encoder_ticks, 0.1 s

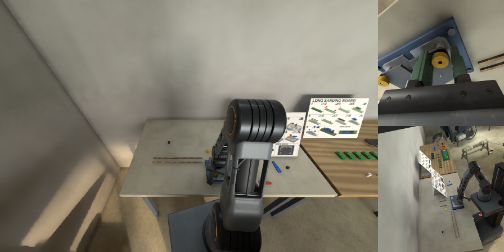R joints 18 19 144 0 17 -165, 317 -84 930, 0 0 -100, 54 84 0, 32. Torso joints 582. Base. Camera 20 145 1615, 71 -19 -68, -26 -97 0
2254,2267,3682,2046,2245,167,32,582,0,0,2048

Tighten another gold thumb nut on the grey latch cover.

2255,2267,3683,2047,2244,168,0,582,0,0,2048
